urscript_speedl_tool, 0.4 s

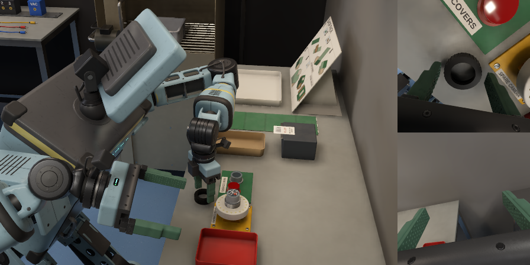R -42 517 606, 97 26 -3, -5 6 -100, 110. L 11 867 1082, 1 100 0, 47 -1 -89, 66. Camera 896, 0 52 85, 100 1 0

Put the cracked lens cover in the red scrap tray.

speedl(in_tool([0.000, 0.000, 0.000, 0.00, 0.00, 0.00]), a=5) # right
rq_move(0) # right
speedl(in_tool([0.012, 0.033, -0.166, -0.19, 0.24, 1.07]), a=5) # left
rq_move(109) # left
